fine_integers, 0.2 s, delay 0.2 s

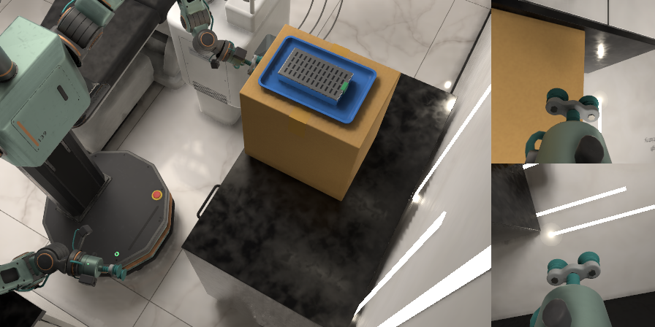R 541 -262 278, 95 30 0, 0 -1 100, 40. L 499 514 174, 86 24 -45, -17 97 19, 40. Camera 1011 -346 1587, -24 35 -91, 87 50 -4
54054,-26224,27798,10540,14262,14397,4000,49910,51432,17418,-601,20484,3055,4000

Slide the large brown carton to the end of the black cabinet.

54079,-26201,27800,10536,14257,14399,4000,51477,51154,15190,-186,18246,1452,4000
